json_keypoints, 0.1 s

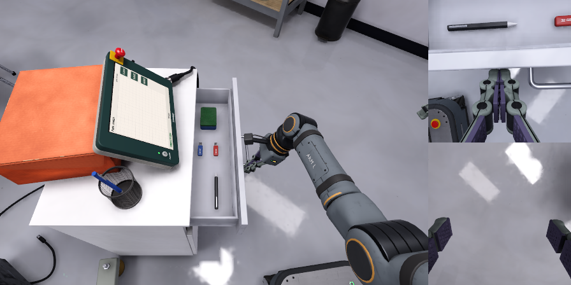R 532 -217 289, 0 0 -100, 0 100 0, 106. L 519 302 104, 0 44 -90, 99 -15 -7, 0. Camera 208 475 789, 52 -10 -85, -13 -99 3
{"right": {"points": [531.8, -216.8, 408.5, 531.5, -279.9, 288.5, 531.5, -153.9, 288.5]}, "left": {"points": [518.5, 249.9, 212.4, 528.6, 300.9, 103.8, 508.9, 303.9, 105.1]}}

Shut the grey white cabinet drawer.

{"right": {"points": [531.7, -216.6, 408.5, 531.5, -279.8, 288.6, 531.5, -153.8, 288.4]}, "left": {"points": [505.4, 290.0, 201.0, 533.0, 355.5, 103.8, 513.4, 359.6, 103.0]}}
